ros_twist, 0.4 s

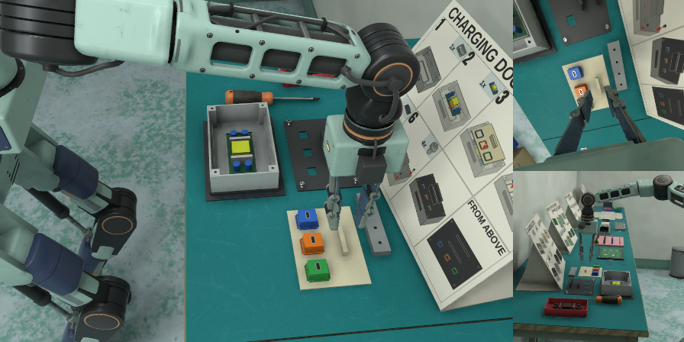R 615 -255 80, 0 -1 -100, 100 1 0, 30. Base. Camera 435 -707 687, 6 67 -74, 100 -8 0

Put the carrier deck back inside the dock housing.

twist: {linear: {x: 0.002, y: 0.000, z: -0.022}, angular: {x: 0.00, y: 0.00, z: 0.00}}
gripper: {position: 0.030}
cmd_vel: {linear: {x: 0.000, y: 0.000}, angular: {z: 0.000}}
